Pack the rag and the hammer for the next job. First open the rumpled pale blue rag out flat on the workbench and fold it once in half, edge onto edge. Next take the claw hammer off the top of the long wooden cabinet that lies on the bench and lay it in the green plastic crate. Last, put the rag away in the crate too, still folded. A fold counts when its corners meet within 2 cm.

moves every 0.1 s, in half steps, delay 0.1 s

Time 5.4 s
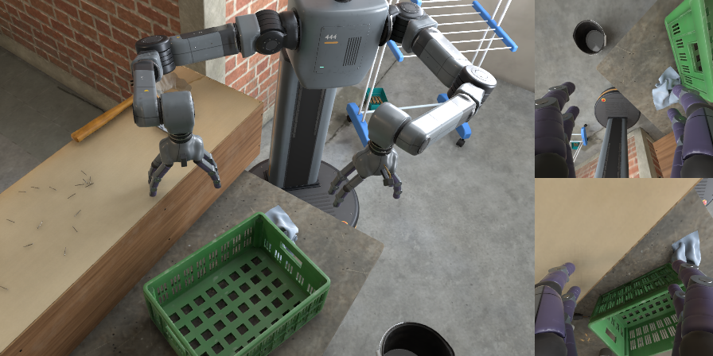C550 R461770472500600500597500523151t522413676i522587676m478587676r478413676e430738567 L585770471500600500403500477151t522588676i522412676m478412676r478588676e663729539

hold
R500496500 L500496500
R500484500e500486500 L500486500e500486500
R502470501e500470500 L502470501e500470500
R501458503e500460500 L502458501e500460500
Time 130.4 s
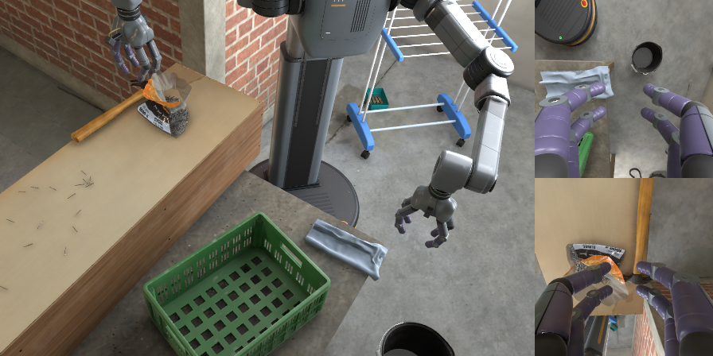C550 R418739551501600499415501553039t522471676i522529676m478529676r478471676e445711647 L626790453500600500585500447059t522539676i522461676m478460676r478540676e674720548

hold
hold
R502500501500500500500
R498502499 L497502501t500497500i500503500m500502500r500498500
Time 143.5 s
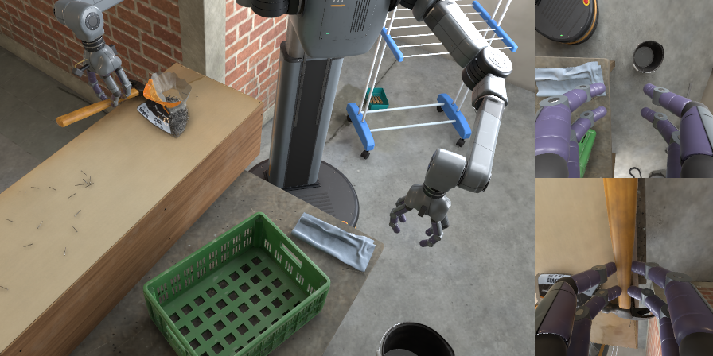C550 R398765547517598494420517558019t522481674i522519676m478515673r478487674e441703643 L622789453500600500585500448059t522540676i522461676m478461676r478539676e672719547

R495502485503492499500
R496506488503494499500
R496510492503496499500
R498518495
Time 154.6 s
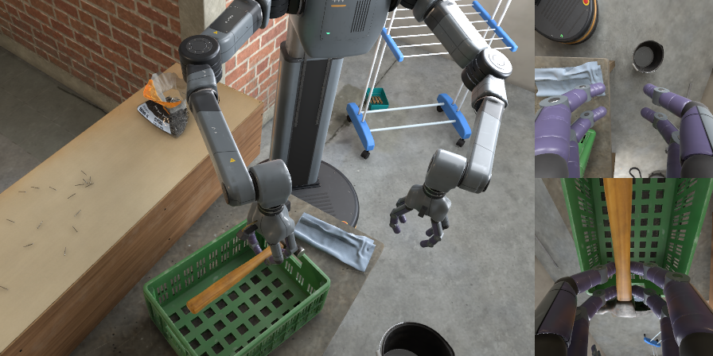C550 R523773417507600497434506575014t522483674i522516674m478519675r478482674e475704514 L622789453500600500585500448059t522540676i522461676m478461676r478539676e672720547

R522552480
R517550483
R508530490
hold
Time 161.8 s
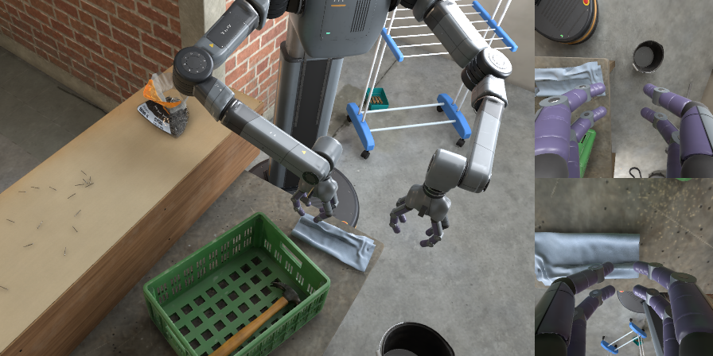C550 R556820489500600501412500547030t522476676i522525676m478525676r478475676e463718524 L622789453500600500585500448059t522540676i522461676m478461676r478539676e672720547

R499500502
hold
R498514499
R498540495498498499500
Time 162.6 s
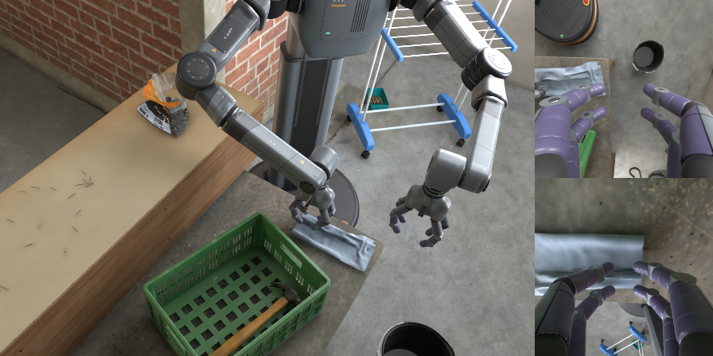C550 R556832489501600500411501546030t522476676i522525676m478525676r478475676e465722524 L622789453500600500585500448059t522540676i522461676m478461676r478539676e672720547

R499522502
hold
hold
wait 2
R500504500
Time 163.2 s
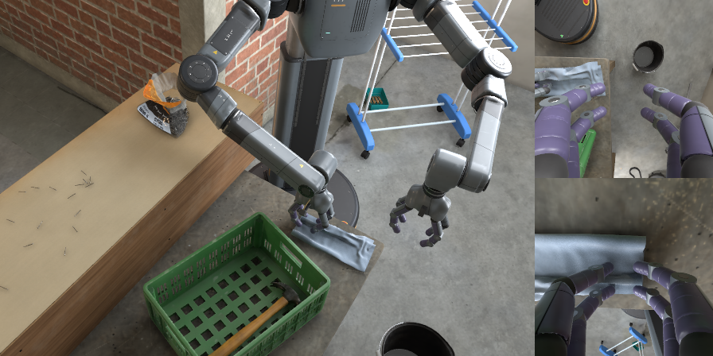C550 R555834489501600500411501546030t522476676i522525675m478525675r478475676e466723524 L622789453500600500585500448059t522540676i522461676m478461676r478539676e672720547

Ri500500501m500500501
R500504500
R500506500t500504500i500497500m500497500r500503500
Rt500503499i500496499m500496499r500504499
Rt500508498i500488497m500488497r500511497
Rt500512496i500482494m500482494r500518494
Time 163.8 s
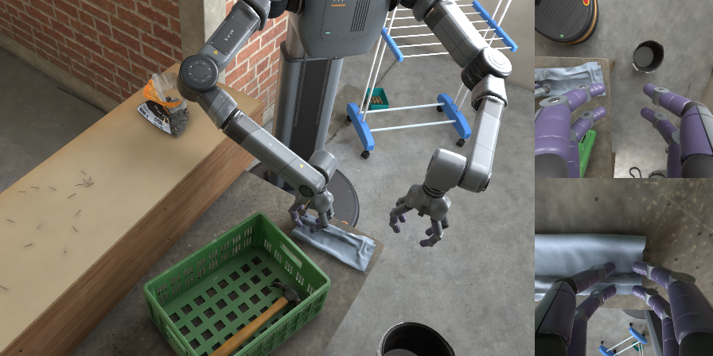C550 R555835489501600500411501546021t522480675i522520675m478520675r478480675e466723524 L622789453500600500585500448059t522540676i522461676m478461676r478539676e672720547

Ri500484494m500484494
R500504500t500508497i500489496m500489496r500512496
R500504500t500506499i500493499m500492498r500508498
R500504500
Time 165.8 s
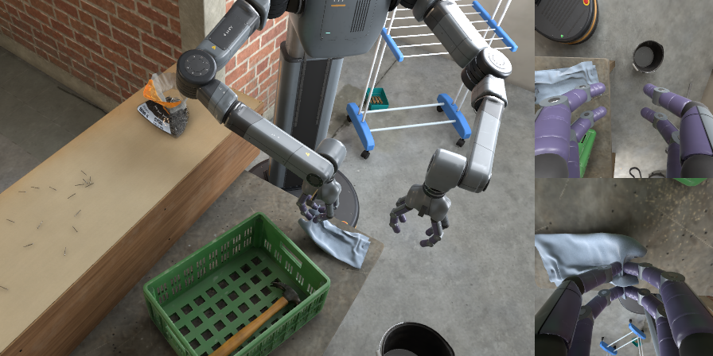C550 R560815486500600500411500545000t522489675i522509673m478510673r478490674e465717522 L622789453500600500585500448059t522540676i522461676m478461676r478539676e672720547

R520418486502494501500i500487495m500486495
R519416483502494501500r500514494
R514418486499494502500m500486494
R509416486499490502500e503466491
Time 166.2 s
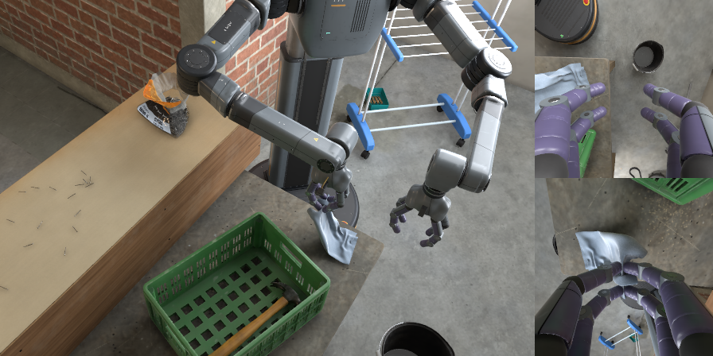C550 R563797483500600500409500541000t522489675i522508674m478509674r478490674e466712520 L622789453500600500585500448059t522540676i522461676m478461676r478539676e672720547

R502412490502482501500t500511495i500487494
R495410492502474501500
R488408493500470500500
R483408494500470500500
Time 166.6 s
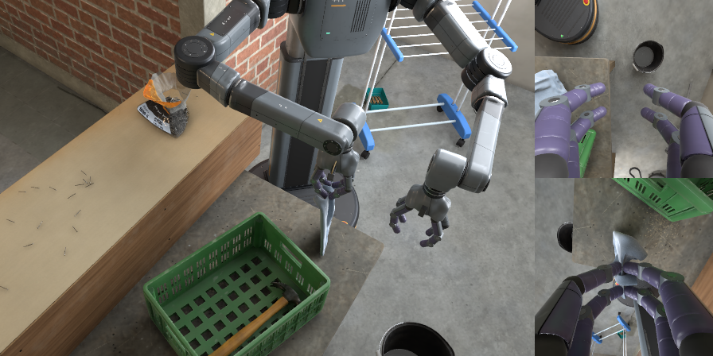C550 R562777481500600500403500524000t522489675i522508674m478509674r478490674e465705520 L622789453500600500585500448059t522540676i522461676m478461676r478539676e672720547

R483408494502470501500
R481408493502470501500
R479414488502470501500
R474424484502470501500
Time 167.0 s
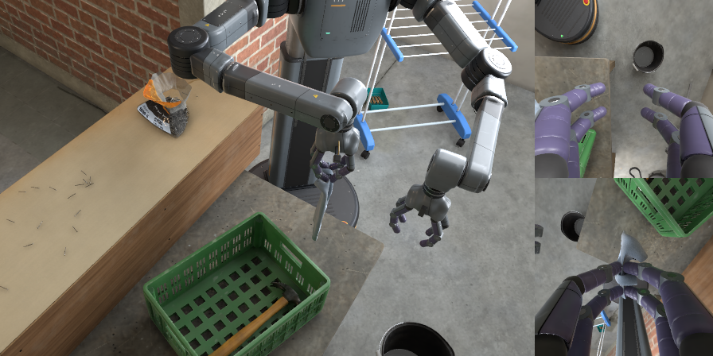C550 R558757479500600501400500502000t522489675i522508674m478509674r478490674e462699522 L622789453500600500585500448059t522540676i522461676m478461676r478539676e672720547

R466438477499472502500
R460454471499474504500
R453468464498476506500e488482510 Le500500500
R447478458498476506500e485484512
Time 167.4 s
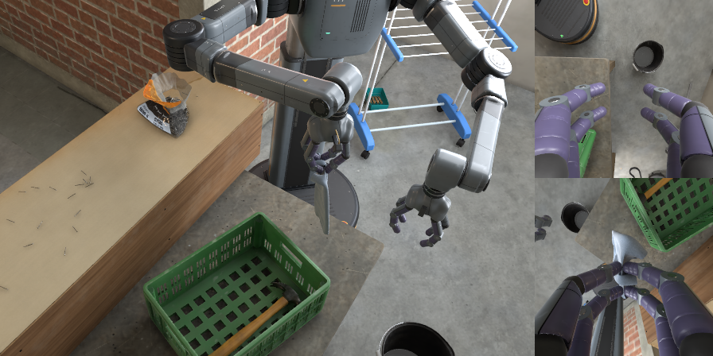C550 R550746473498600500402498481000t522489675i522508674m478509674r478490674e459695524 L622789453500600500585500448059t522540676i522461676m478461676r478539676e672720547

R442484454498476506500
R442486454498476506500
R442486454498476506500
R443486452498476506500
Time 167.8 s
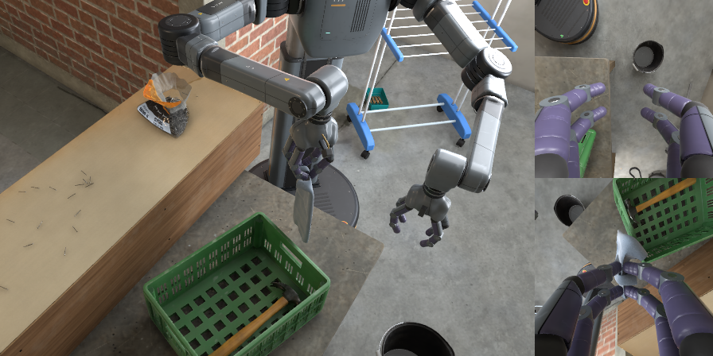C550 R537743463494600498407494463000t522489675i522508674m478509674r478490674e456693527 L622789453500600500585500448059t522540676i522461676m478461676r478539676e672719547

R442486454498476506500
R442486454496476505500
R441486451496474505500
R441486451496474505500
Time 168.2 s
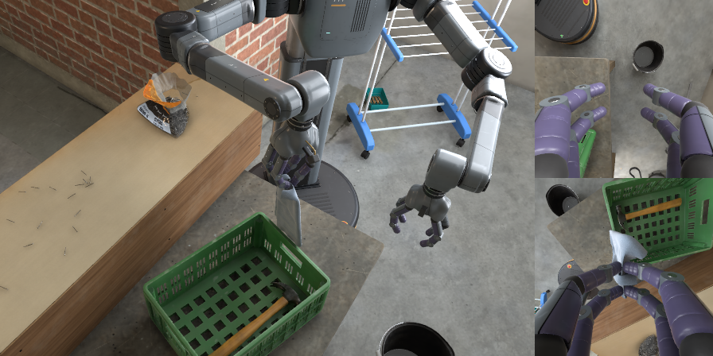C550 R524740452492600495416490446000t522489675i522508674m478509674r478490674e454692529 L622789453500600500585500448059t522540676i522461676m478461676r478539676e672719547

R443486452495476507500
R448486456498478506500
R467490473499486504500
hold
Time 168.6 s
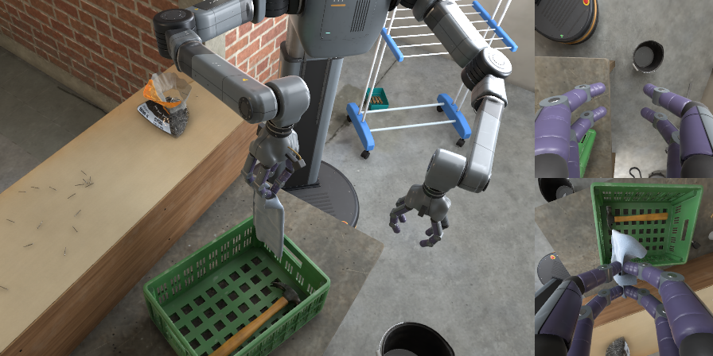C550 R513737443490599492426487434000t522489675i522508674m478509674r478490674e453692529 L622789453500600500585500448059t522540676i522461676m478461676r478539676e672719547

R500500500
hold
hold
hold
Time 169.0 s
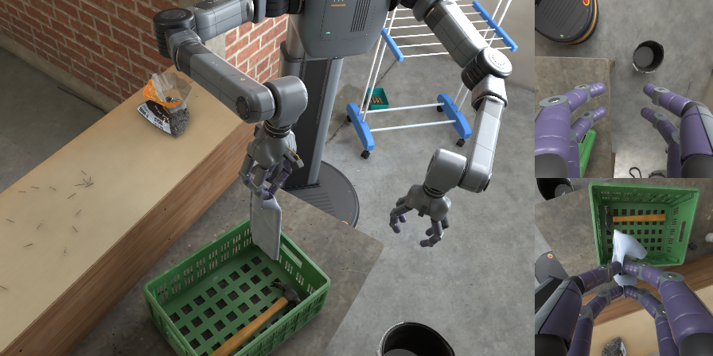C550 R513737443489599492426486434000t522489675i522508674m478509674r478490674e453692529 L622789453500600500585500448059t522540676i522461676m478461676r478539676e672719547

hold
hold
hold
hold
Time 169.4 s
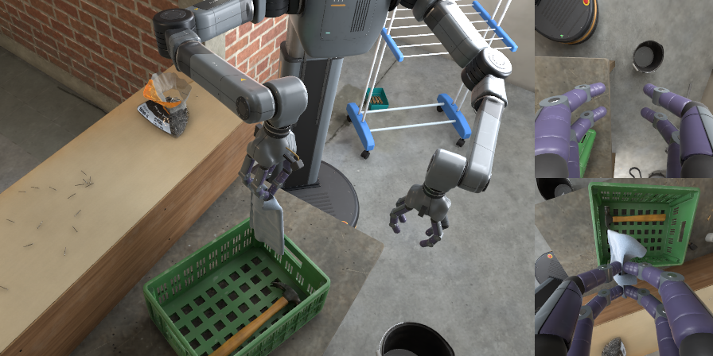C550 R513737443489599492426486434000t522489675i522508674m478509674r478490674e453692529 L622789453500600500585500448059t522540676i522461676m478461676r478539676e672719547

hold
hold
hold
hold
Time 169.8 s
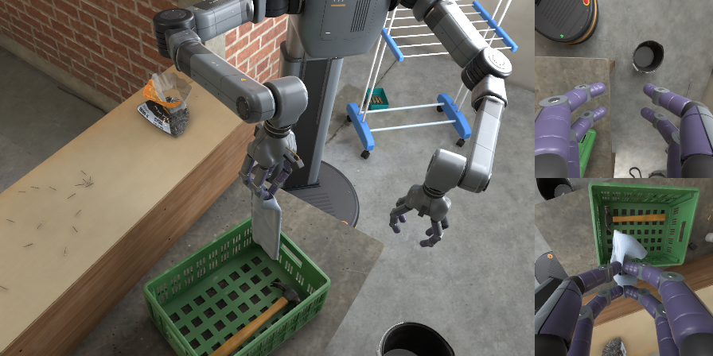C550 R513737443489599492426486434000t522489675i522508674m478509674r478490674e453692529 L622789453500600500585500448059t522540676i522461676m478461676r478539676e672719547

hold
hold
hold
hold
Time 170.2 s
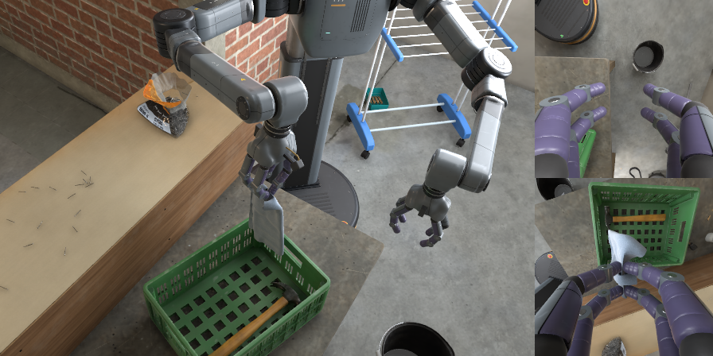C550 R513737443489599492426486434000t522489675i522508674m478509674r478490674e453692529 L622789453500600500585500448059t522540676i522461676m478461676r478539676e672719547

hold
hold
hold
hold
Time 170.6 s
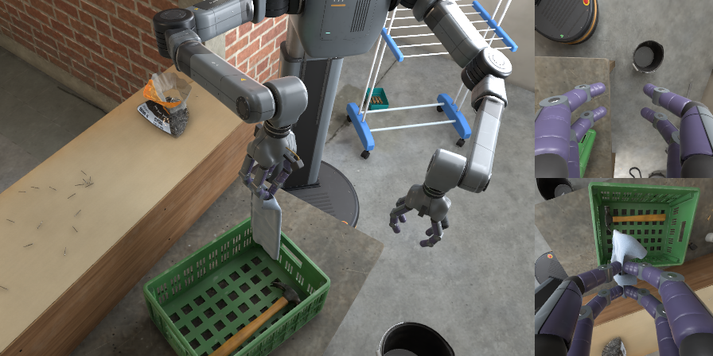C550 R513737443489599492426486434000t522489675i522508674m478509674r478490674e453692529 L622789453500600500585500448059t522540676i522461676m478461676r478539676e672719547

hold
hold
hold
hold
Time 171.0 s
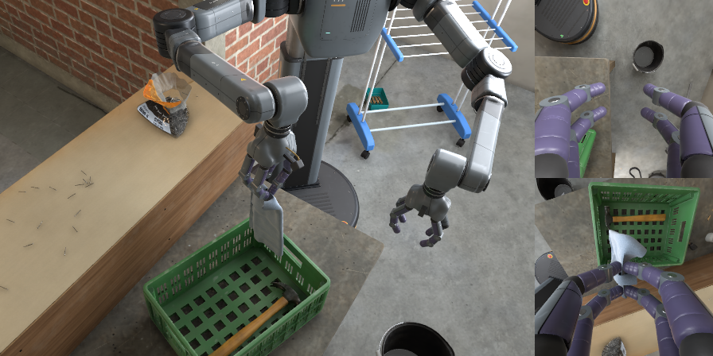C550 R513737443489599492426486434000t522489675i522508674m478509674r478490674e453692529 L622789453500600500585500448059t522540676i522461676m478461676r478539676e672719547

hold
hold
hold
hold
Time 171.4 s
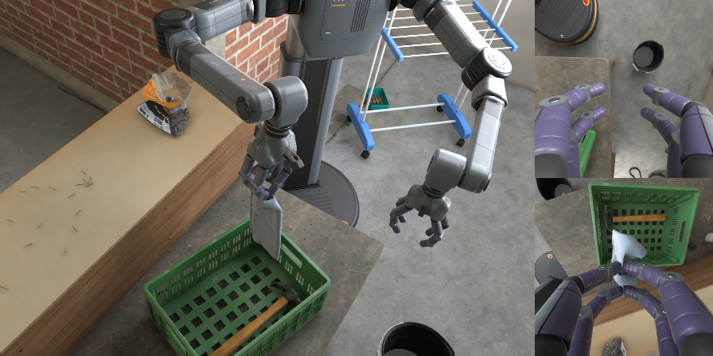C550 R513737443489599492426486434000t522489675i522508674m478509674r478490674e453692529 L622789453500600500585500448059t522540676i522461676m478461676r478539676e672719547

hold
hold
hold
hold
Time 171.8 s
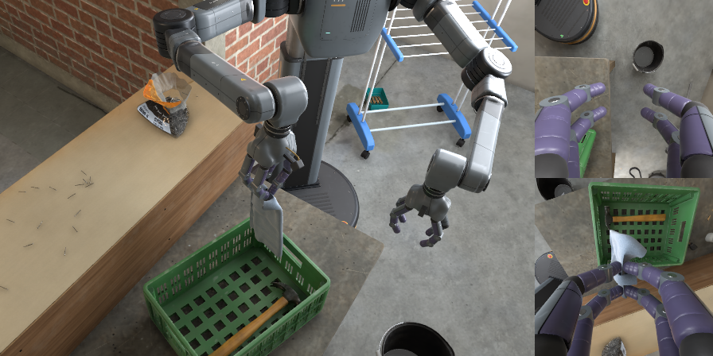C550 R513737443489599492426486434000t522489675i522508674m478509674r478490674e453692529 L622789453500600500585500448059t522540676i522461676m478461676r478539676e672719547

hold
hold
hold
hold
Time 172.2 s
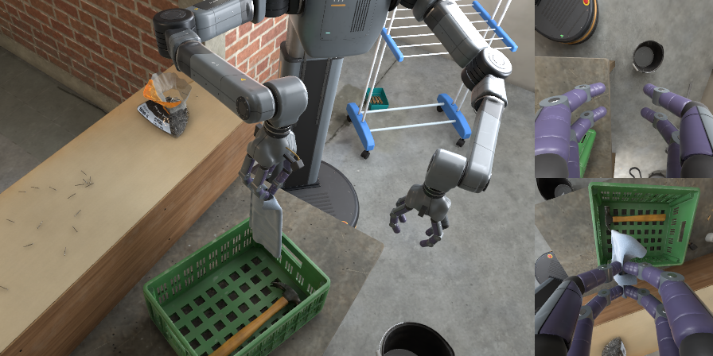C550 R513737443489599492426486434000t522489675i522508674m478509674r478490674e453692529 L622789453500600500585500448059t522540676i522461676m478461676r478539676e672719547

R504532506
R509568512
R510582514e490518509
R510578512e494512506
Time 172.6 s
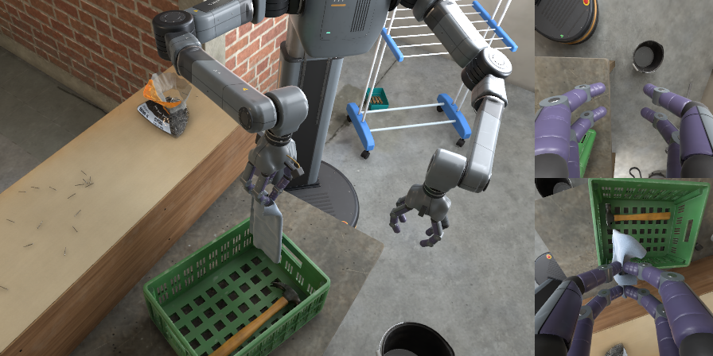C550 R514749445489599492426486434000t522489675i522508674m478509674r478490674e452694530 L622789453500600500585500448059t522540676i522461676m478461676r478539676e672719547

R510578512
R510578512
R507578509
R502574505
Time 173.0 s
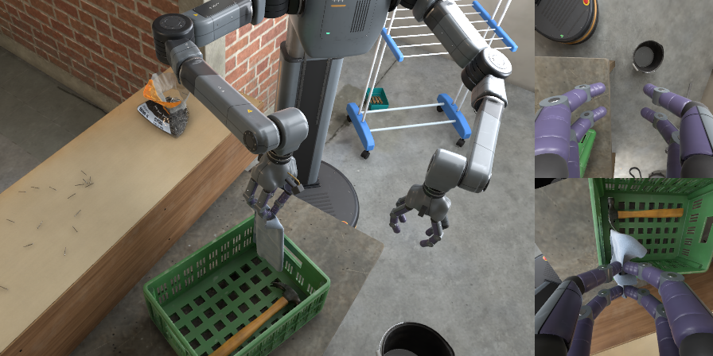C550 R516766447489599492426486435000t522489675i522508674m478509674r478490674e451698531 L622789453500600500585500448059t522540676i522461676m478461676r478539676e672720547

R489560494
R477548481
R468538471
R461532467
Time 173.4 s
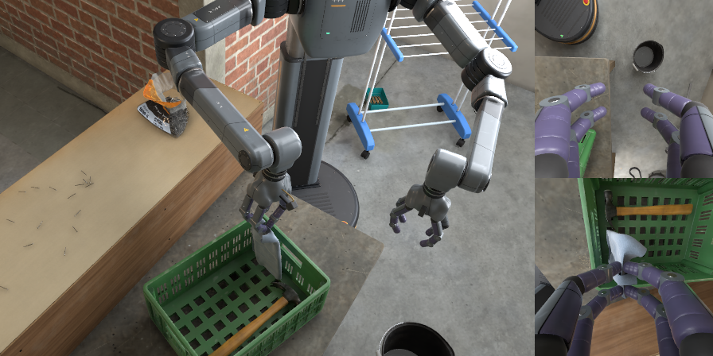C550 R513777445489599492426486434000t522489675i522508674m478509674r478490674e452701531 L622789453500600500585500448059t522540676i522461676m478461676r478539676e672720547

R457528461
R455530460497500501500
R452530457497500503500
R449526454496500505500
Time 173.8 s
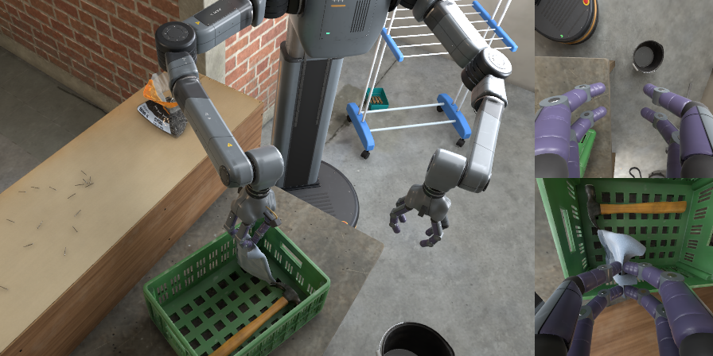C550 R502784435488599491426485435000t522489675i522508674m478509674r478490674e453704530 L622789453500600500585500448059t522540676i522461676m478461676r478539676e672720547

R448528456494500504500
R448532456
R450534456494498504500
R452534457
